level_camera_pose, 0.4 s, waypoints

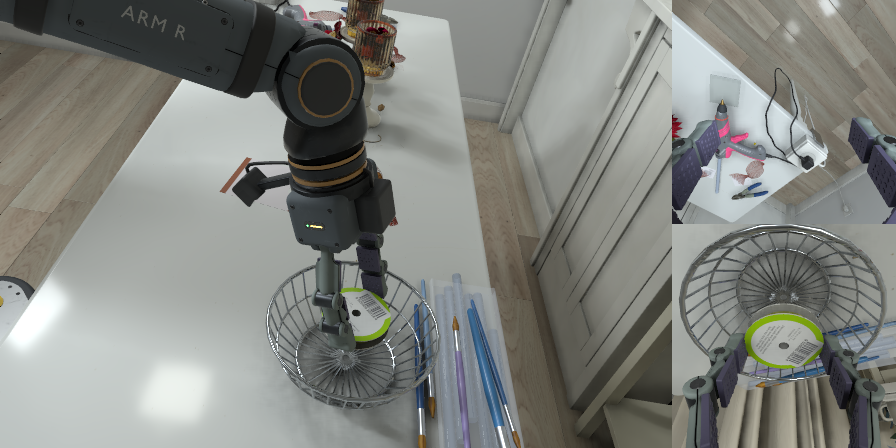R 75 404 354, 30 94 -15, 45 0 90, 65. L -290 188 1179, 0 100 0, -63 0 77, 106. Camera 488, 9 65 76, 99 -13 0
R519601339530594485545500590065 L428547545500600500437500577106

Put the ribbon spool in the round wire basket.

R519614338531594485545500589059
